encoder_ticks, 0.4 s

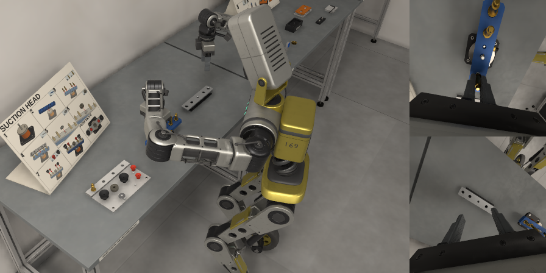R joints 98 69 -66 118 -72 115 -152, 340 -299 1051, 0 0 -100, -43 90 0, 60. L joints 101 23 -95 94 100 -88 140, 440 52 943, 0 0 -100, -94 35 0, 11. Torso joints 352. Base. Camera 3 1228 2118, 15 -71 -69, -97 -25 5
3160,2835,1292,3386,1230,3361,317,60,3196,2305,964,3121,3184,1046,3645,11,352,0,0,2048

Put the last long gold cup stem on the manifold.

3160,2835,1292,3387,1230,3361,317,60,3185,2305,958,3124,3173,1055,3648,0,352,0,0,2048
